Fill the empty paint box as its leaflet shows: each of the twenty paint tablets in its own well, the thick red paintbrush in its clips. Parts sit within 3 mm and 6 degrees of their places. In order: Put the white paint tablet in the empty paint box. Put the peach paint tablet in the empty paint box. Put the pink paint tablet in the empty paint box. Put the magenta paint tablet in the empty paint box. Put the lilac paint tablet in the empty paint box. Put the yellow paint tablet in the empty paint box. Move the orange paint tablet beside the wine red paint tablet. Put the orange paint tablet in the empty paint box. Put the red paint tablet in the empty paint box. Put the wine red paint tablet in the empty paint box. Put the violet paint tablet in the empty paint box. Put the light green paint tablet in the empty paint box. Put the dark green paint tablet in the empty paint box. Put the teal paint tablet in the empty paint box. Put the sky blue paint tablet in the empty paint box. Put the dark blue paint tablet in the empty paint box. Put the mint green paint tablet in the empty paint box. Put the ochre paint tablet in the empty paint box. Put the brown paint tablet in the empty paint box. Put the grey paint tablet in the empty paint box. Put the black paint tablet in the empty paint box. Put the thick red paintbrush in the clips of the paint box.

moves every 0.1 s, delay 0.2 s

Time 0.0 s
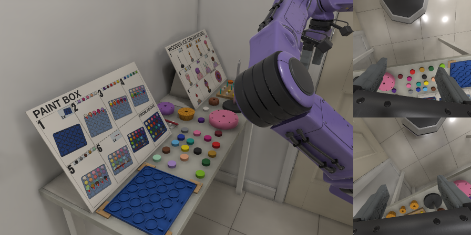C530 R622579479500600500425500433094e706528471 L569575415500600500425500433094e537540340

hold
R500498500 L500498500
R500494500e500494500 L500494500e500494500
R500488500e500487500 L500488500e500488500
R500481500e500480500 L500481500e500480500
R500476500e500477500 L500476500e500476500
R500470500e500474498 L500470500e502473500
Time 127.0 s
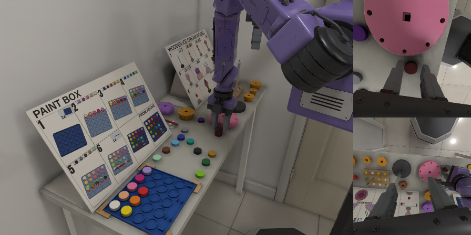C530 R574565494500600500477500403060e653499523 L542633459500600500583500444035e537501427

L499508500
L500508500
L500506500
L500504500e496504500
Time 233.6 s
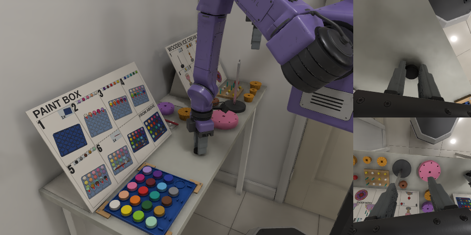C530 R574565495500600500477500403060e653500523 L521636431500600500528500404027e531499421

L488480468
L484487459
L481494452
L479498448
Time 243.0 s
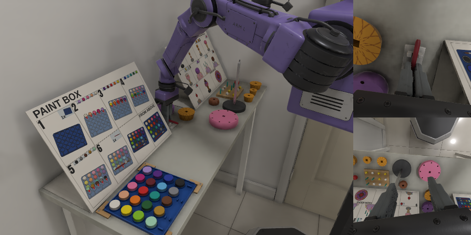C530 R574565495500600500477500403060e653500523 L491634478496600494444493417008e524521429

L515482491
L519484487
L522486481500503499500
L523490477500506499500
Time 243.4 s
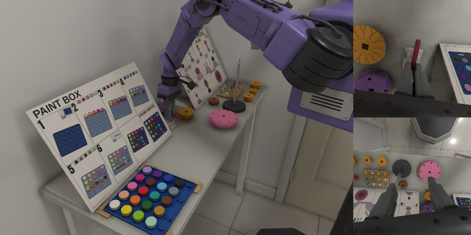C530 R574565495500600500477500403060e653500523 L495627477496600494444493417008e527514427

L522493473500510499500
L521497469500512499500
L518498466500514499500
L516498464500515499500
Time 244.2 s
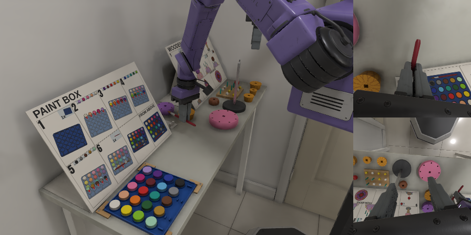C530 R574565495500600500477500403060e653500523 L509622456496600496425494434008e530496418

L504500454500519498500
L501500452500519499500
L500501452500520499500
L499502453500520499500
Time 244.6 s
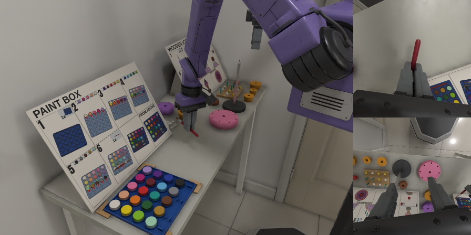C530 R574565495500600500477500403060e653500523 L512622440497600497412496454008e528491410

L498502453500520499500
L496503453499520499500
L494503452499520499500
L493503452500519499500
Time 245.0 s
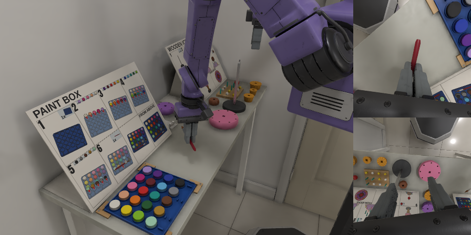C530 R574565495500600500477500403060e653500523 L512623423497600498403497477008e525488401

L493503454500519499500
L492503457500519499500
L491504459500518500500
L491504460500518500500
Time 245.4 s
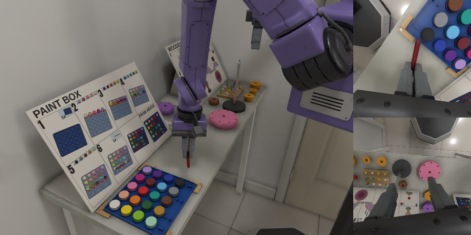C530 R574565495500600500477500403060e653500523 L509624405499600499400499503008e521487391

L491504460499517500500e490504464
L490504461499516499500e490505457
L490505463500515499500
L489506466500514499500
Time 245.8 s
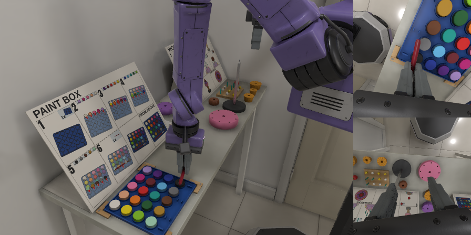C530 R574565495500600500477500403060e653500523 L506625390499600500403499526008e517488379

L490507470500512500500
L490507474499510500500
L492508477499506500500e498510476
L492509480
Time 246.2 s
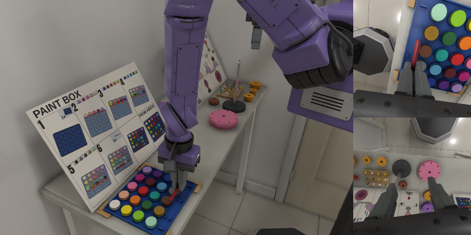C530 R574565494500600500477500403060e653500523 L502627378500600500410500543008e514491363

L493509482
L495510485
L497509491
L499508496
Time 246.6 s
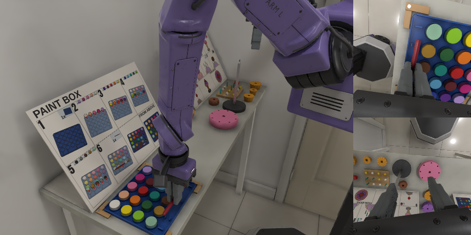C530 R574565495500600500477500403060e653500523 L499631370501600500412501548008e513494354

L499504499
hold
hold
L500500500
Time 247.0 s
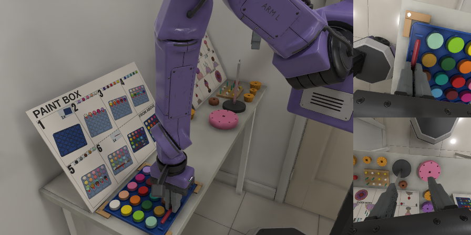C530 R574565495500600500477500403060e653500523 L499634367501600500412501548008e511497355

hold
hold
L500501500
L500502500
L500504500
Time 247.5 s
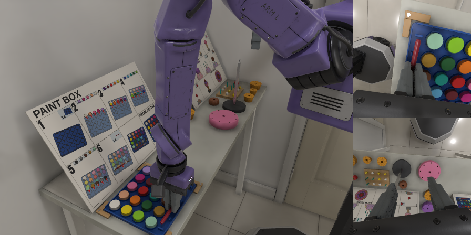C530 R574565495500600500477500403060e653500523 L499634367500600500412501548008e511497355

L500504500
L501505500
L501504500
L501504500
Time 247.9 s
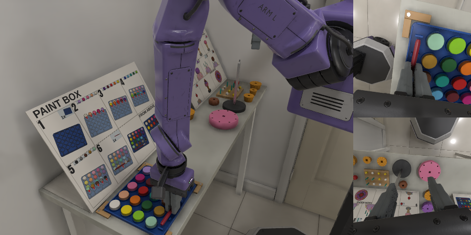C530 R574565495500600500477500403060e653500523 L499635367500600500412501547008e510498357

L500503500
hold
hold
hold
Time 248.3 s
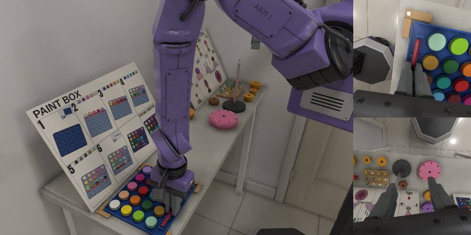C530 R574565495500600500477500403060e653500523 L499637367500600499412501548008e508499360

L500501499
L500502499
L499503499
hold
L499503499
hold
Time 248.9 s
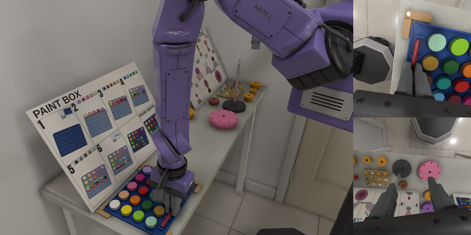C530 R575565495500600500477500403060e653500523 L499637367500600499412501548008e508499360

hold
L499502499
L499501499500500500504
hold
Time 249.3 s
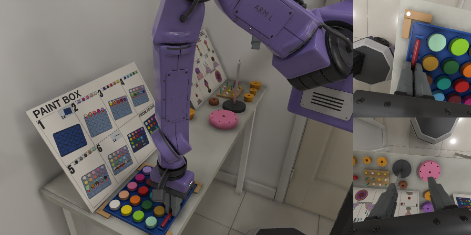C530 R575565495499600500477500403060e653500523 L499637367500600499412501548008e508499360

hold
hold
hold
hold
L500499499
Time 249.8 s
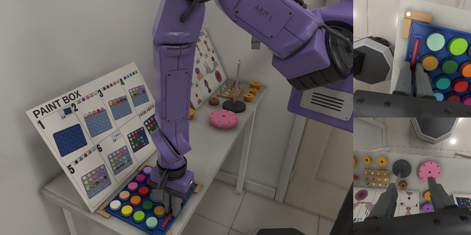C530 R575565495500600500477500403060e653500523 L499637367500600499412501548011e508499359

L500497499500500500503
L500496500500500500503
L501496501501500500496
hold
hold
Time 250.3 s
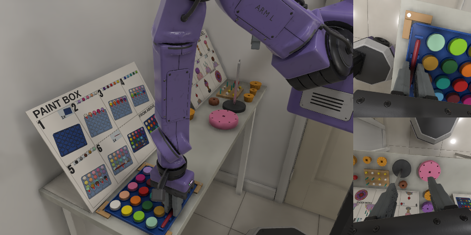C530 R574565494500600500477500403060e653500523 L499636367501600499412501548015e509498358

hold
L500500499499500500497
hold
L500499500500500500497
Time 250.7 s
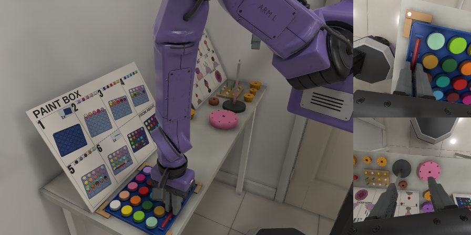C530 R574565495500600500477500403060e653500523 L499635367501600500412500548011e510498357

hold
L500500500
L500502500
L500503500
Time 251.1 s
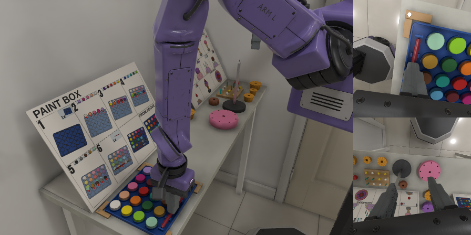C530 R574565495500600500477500403060e653500523 L499635367501600500412501547000e510498357

L500504501
L500505501
hold
hold
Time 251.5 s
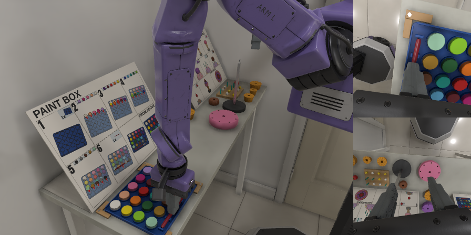C530 R574565495500600500477500403060e653500523 L499636367501600500412501548000e509498358

hold
L498496500500500500500
L497487500
L496473499
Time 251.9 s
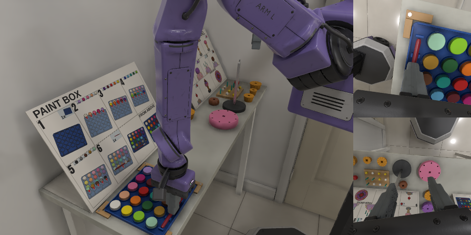C530 R575565495499600500477500403060e653500523 L499636367500600500412500548000e509498359

L498462498500500500526e533476467
L495454496e538469479
L491449495500500499539e537463505
L485447495e536461528
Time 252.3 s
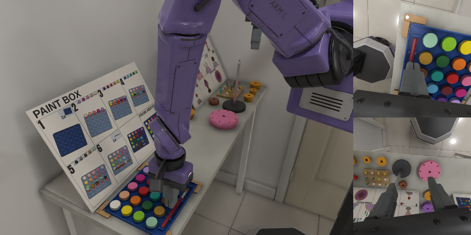C530 R574565495500600500477500403060e653500523 L498628367500600500412500548016e516493350

L482447496500500499528e534463542
L483450498e532470542
L486454499500500500511e528477537
L490463499e523484529
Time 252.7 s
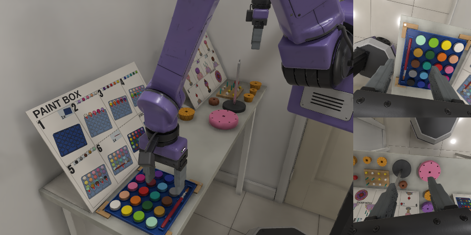C530 R574565495500600500477500403060e653500523 L493609365501600499412501547083e530479356

L493472498501501500500e518489523
L497484499
hold
hold
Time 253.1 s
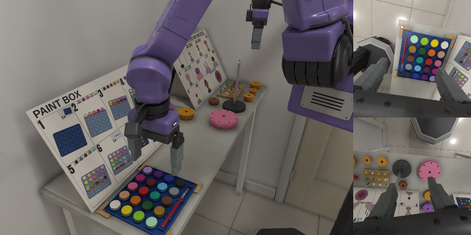C530 R575565495500600500477500403060e653499523 L489595364500600500412500548094e539472368

hold
hold
hold
hold
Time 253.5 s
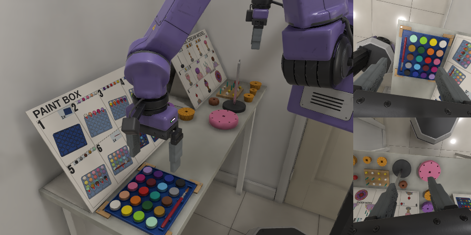C530 R574565495500600500477500403060e653499523 L489593364500600500412500548094e540472369

hold
hold
hold
hold
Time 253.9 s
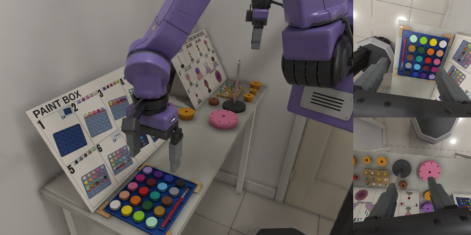C530 R574565495500600500477500403060e653499523 L489593364500600500412500548094e540472369

hold
hold
hold
hold
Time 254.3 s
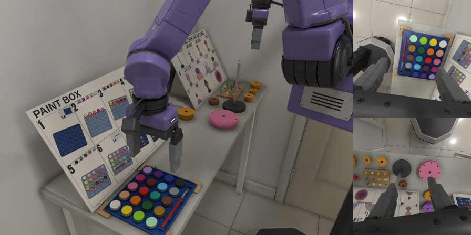C530 R574565495500600500477500403060e653499523 L489593364500600500412500548094e540472369

done
